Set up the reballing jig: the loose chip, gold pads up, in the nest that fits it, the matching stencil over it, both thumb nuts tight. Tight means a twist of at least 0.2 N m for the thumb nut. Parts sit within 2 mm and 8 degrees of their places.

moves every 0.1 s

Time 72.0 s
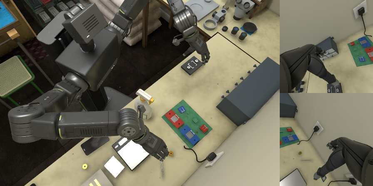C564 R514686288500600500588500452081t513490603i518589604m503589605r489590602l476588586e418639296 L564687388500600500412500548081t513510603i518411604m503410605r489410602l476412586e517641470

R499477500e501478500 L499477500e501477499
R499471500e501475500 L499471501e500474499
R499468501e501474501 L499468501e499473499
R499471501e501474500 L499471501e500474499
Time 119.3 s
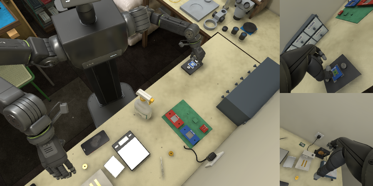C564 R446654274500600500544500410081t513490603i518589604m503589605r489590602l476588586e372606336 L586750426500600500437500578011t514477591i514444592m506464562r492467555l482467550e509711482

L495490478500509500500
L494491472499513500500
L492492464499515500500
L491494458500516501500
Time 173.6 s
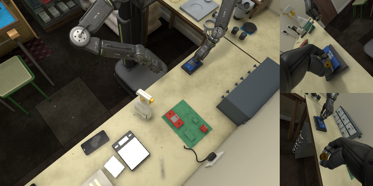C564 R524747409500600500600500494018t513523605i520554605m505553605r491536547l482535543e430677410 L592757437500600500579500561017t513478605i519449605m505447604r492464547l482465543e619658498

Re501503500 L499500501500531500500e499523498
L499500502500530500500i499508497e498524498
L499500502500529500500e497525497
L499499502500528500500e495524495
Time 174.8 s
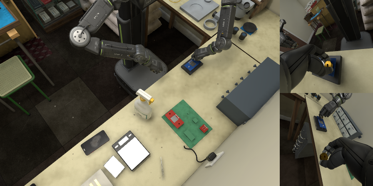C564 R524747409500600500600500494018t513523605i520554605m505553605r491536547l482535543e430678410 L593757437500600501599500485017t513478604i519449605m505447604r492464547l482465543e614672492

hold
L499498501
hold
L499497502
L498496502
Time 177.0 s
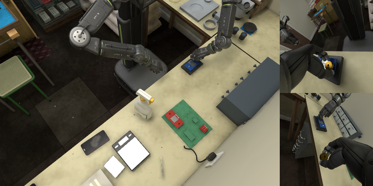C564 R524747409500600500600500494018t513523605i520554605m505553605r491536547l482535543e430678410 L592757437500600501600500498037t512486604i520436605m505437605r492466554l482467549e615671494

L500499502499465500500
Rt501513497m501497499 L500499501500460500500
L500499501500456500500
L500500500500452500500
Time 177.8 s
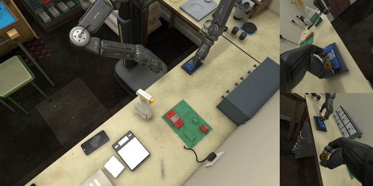C564 R524747409500600500600500494018t513523605i520554605m506553605r491536547l482535543e430678410 L592757437500600501556499583037t512486604i520436605m505437605r492467555l483468550e622658502

L500499499499475501500e494487492
L501499500499471500500e498494498
L502500501500461499500e502503503
L502501503501452499500e508518511
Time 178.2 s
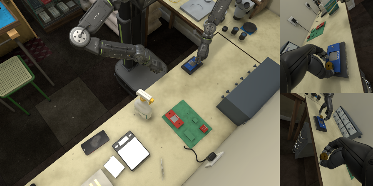C564 R524747409500600500600500494018t513523605i520554605m506553605r491536547l482535543e430678410 L592757436500600499520501598037t512486604i520436605m505437605r492467555l483468550e621655501

L501501503501447500500e510535516
L500500503501447500500e509547517
L501499503501449500500
L501499503500452500500
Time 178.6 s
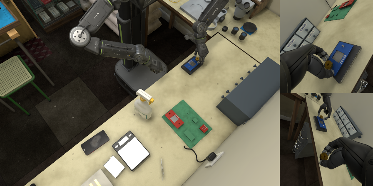C564 R524747409500600500600500494018t513523605i520554605m506553605r491536547l482535543e430678410 L593757437500600501465499594037t512486604i520436605m505437605r492467555l483468550e623668506

L500499502499456499500
L500499501499461499500e487514480
L500499500499466499500e486507478
L500499499499474500500e487501480
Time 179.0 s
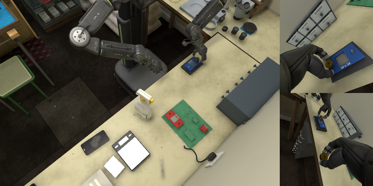C564 R524747409500600500600500494018t513523605i520554605m506553605r491536547l482535543e430678410 L593757438500600501425499566037t512486604i520436605m505437605r492467555l483468550e620674501

L500499499499484500500
hold
hold
hold
Lt500498500i500502500m500502500
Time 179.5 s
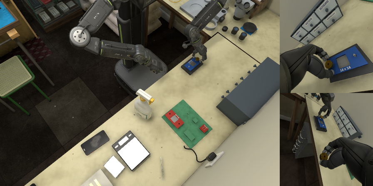C564 R524747409500600500600500494018t513523605i520554605m506553605r491536547l482535543e430678410 L593757437500600500417500555037t512485604i520436605m505437605r492467555l483468550e618674498

Lt500495500i500504500m500504500
Li500504500m500504500
Lt500496500i500504500m500504500
Lt500496500i500504500m500504500
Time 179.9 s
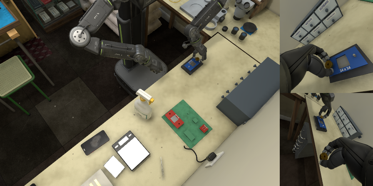C564 R524747409500600500600500494018t513523605i520554605m506553605r491536547l482535543e430678410 L593757437500600500417500555028t512481604i520440605m505441605r492467555l483468550e618674498

Rt502512496 Li500504500m500504500
Lt500497500i500504500m500504500
Lt500496500i500504500m500504500
L500499501500501500500t500501500i500504500m500499500
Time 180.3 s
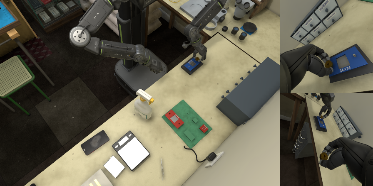C564 R524747409500600500600500494018t514523604i520554605m506553605r491536547l482535543e430678410 L593757437500600500417500555021t512479604i520445605m505445605r492467555l483468550e618674498

L500499501500507500500t500499500i501500500m500501500
L500500501500514500500t501493498i500502499m500503498r500500499
L500500502500521500500t501487497i499505498m500507498r500500497l500500498e507491509
L500500502500526500500t501492498i499503499m500504499
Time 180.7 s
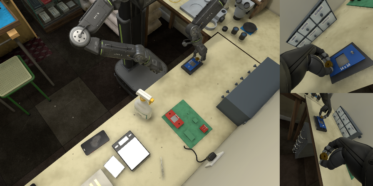C564 R524747409500600500600500494018t514523604i520554605m506553605r491536547l482535543e430678410 L593757437500600500428500569019t513477604i520446605m506445605r492466554l482468549e619673499

L500500502500530500500t500492498m500504499l501500498
L500499501500534500500t499491497i500503499m500505498r500500498l501500498e513497522
L500499501500537500500t498489497i499505499m500506498r500500498
L500499502500540501500t498487497r500500498l500500498e512497524
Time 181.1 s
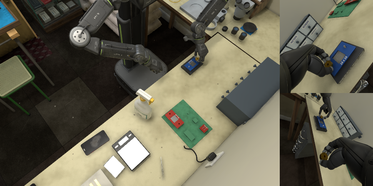C564 R524747409500600500600500494018t514523604i520554605m506553605r491536547l482535543e430678410 L592757437501600501462499592018t514477604i520447605m506446605r492467551l483468547e623670506

L500499502499542501500t499485496i499505499m499507498r500500498l500500498e508487515
L501499502499544501500t499484495i499506498m499508497r500500498
L501499502499545500500r500500498l500499498
L500499501500545500500
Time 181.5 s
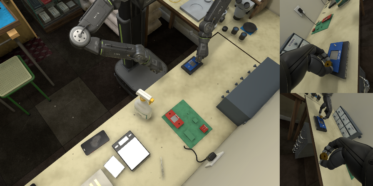C564 R524747409500600500600500494018t514523604i520554605m506553605r491536547l482535543e430678410 L592757437500600500507500600017t514476604i519447605m505446605r492467549l483467545e625664508

L501499501500537500500t498485495r499499499
L501499501500528501500
L501498500500520501500
L500499500500517500500e492492488
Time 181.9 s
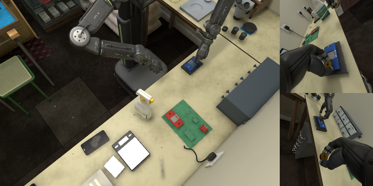C564 R524747409500600500600500494018t514523604i520554605m506553605r491536547l482535543e430678410 L592757437500600500546500589017t514477604i519447605m505446605r491466548l482467544e621656501

L500499500500516500500t497485495r500499499l500499499
L501499501501516499500
L500499501501524500500
L500499500500534500500e498512495
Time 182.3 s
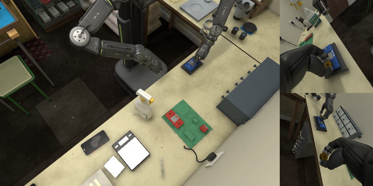C564 R524747409500600500600500494018t514523604i520554605m506553605r491536547l482535543e430678410 L592757437500600500566500575017t513477604i519448604m505446605r492465548l482466543e619655499

L500499500500542500500e499521496
Re501502500 L501499501500545500500e499528496
L501499501500544500500e496531494
L501499501500543500500e494533493
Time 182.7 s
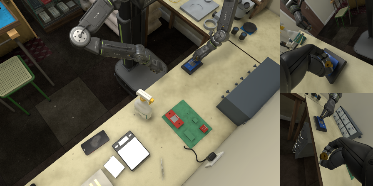C564 R524747409500600500600500494018t514523604i520554605m506553605r491536547l482535543e430678411 L593757437500600500595500531017t513477604i519448604m505446605r492465548l482466543e619663498

L501500500500540499500e490531489
L501500500500538499500
L501499500500535500500
L501499500500532500500e483517482
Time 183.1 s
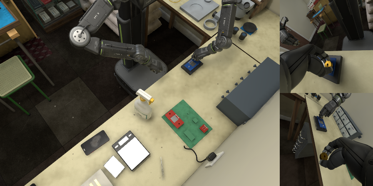C564 R524747409500600500600500494018t514523604i520554605m506553605r491536547l482535543e430678411 L593757438500600500600500491017t512476604i519447604m505446605r492465548l482466543e615672493

L501499500500528500500
L501500500500524500500
L501500500500517500500t497485496r500499499l500499500
hold
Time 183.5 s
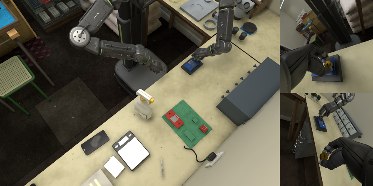C564 R524747409500600500600500494018t514523604i520554605m506553605r491536547l482535543e430678411 L593757437500600500593500462017t512476604i519447605m505445605r492465547l482465543e610675489

hold
Rt501511497i498492497m499495498 Lt499486496m500510496r500499500
hold
Lt499488497i500505499m500509497
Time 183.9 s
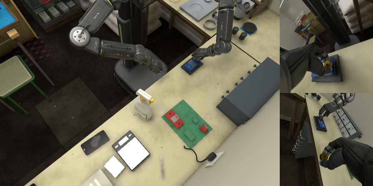C564 R524747409500600500600500494018t513523604i519554605m505553605r491536547l482535543e430678411 L594757437500600501591500459017t511475604i519447605m505444605r492464547l482465543e610676488

Lt500495499i500502500m500504499
Lt500501500i500499500m500499500r500501500
Lm500499500
Lt499502500i499498500m500498500
L499500501t499502500i500498500m500498500
Lt500505500i500496500m500496500
Lt501508500i500491500m500493500r500501503l500500502
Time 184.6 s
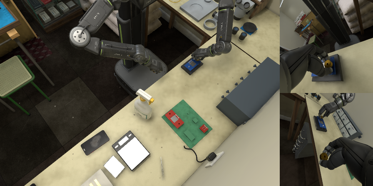C564 R524747409500600500600500494018t513523604i519554605m505553605r491536547l482535543e430678411 L593757437500600500592500460023t511478604i520444605m505441606r492465547l482465543e610676488

Lm500495500l500502504
Lt501505500r500501506l501503504
Lt501502500l500502504
Ll500500502
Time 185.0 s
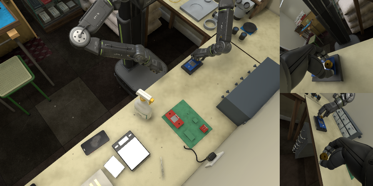C564 R524747409500600500600500494018t513523604i519554605m505553605r491536547l482535543e430678411 L593757437500600500592500460037t512485604i520435605m505436606r492466553l482467547e610676488

Rt500512497i499493498 Lr500500502l500500502
L500499501500492500500r500500502l500500502
L499499501500481500500
L499499501500469500500
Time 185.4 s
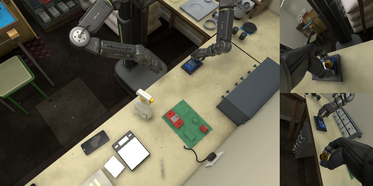C564 R524747409500600500600500494018t513523604i519554605m505553605r491536547l482535543e430678411 L593757437500600501595500468038t512486604i520435605m505436606r492466555l482467550e611675490

L499499502499461500500
L499499502499454500500
L500498502499449500500
L500498501500444500500
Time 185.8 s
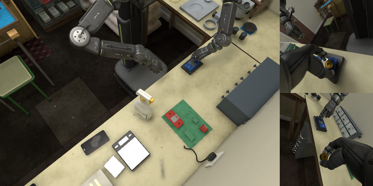C564 R524747409500600500600500494018t513523604i519554605m505553605r491536547l482535543e430678411 L593757437501600500598499519038t512486604i520435605m505436606r492466555l482467550e619671499

L500499501499442501500
L499499501499452501500
L499499501499467501500
L500498501499479500500
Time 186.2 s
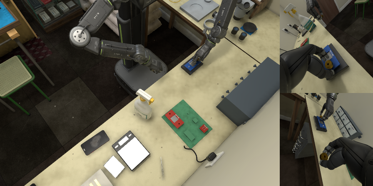C564 R524747409500600500600500494018t513523604i519554605m505553605r491536547l482535543e430678411 L593757437500600501571499570038t512486604i520435605m505436606r492466555l482467550e623663505

L500499501499485500500
L500499501500486500500
L500499501500487500500
L500499501500487500500
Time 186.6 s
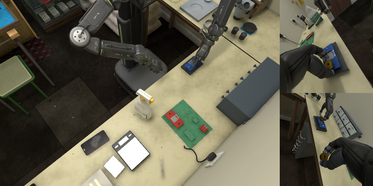C564 R524747409500600500600500494018t513523604i519554605m505553605r491536547l482535543e430678411 L593757437500600500559500581038t512486604i520435605m505436606r492466555l482467550e622659503

L499499501500487500500
L499499500499487500500
L499499500499483500500e496494494
L500499500500467500500e499498499
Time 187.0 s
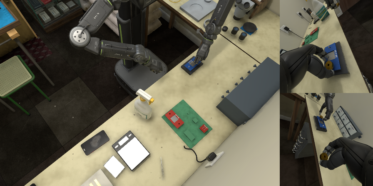C564 R524747409500600500600500494018t513523604i519554605m505553605r491536547l482535543e430678411 L592757436499600499543501590038t512486604i520435605m505436606r492466555l482467550e620655500

L501500501501450500500e504511505
Rt499512497i500493498 L502502505502440500500e508527511
L502502506502438499500
L501501505501440499500
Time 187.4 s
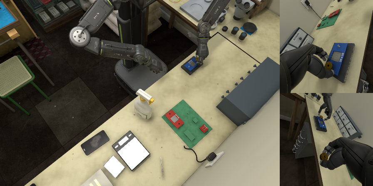C564 R524747409500600500600500494018t512523604i520554605m505553605r491536547l482535543e430678411 L593757436500600500481500598038t512486604i520435605m505436606r492466555l482467550e622661503

L501500503500443500500e491527486
L500499501499447500500
L499499501499452499500
Rt502512497 L499499501500458499500e483513478
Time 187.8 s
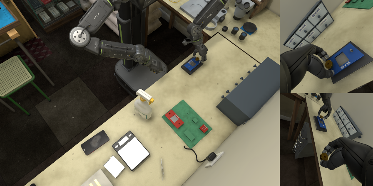C564 R524747409500600500600500494018t511523604i520554605m505553605r491536547l482535543e430678411 L593757437500600501425499567038t512486604i520435605m505436606r492466555l482467550e619670498

L499499501499466499500e483502477
L499499500499479500500
L499499500499490500500
hold
